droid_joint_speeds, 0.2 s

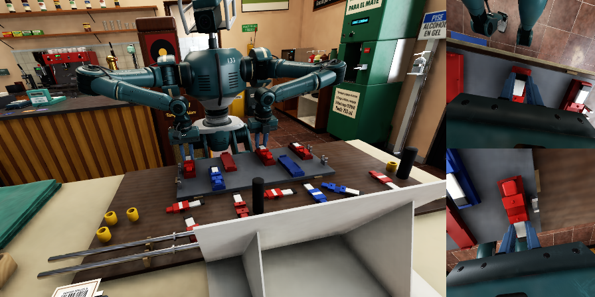R joints 100 49 -118 131 -97 70 82, 315 -175 68, -3 0 -100, 0 -100 0, 21. L joints 85 43 -102 128 -93 81 -95, 293 134 70, -16 0 -99, 0 100 0, 23. Torso joints 378. Base. Camera 1054 -136 438, -90 13 -43, 17 98 -7

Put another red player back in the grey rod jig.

[-0.05, 0.00, -0.03, -0.04, -0.06, -0.03, -0.01, 1.00, -0.03, -0.02, -0.02, -0.05, -0.02, -0.01, -0.02, 1.00, 0.000, 0.000, 0.000, 0.00]
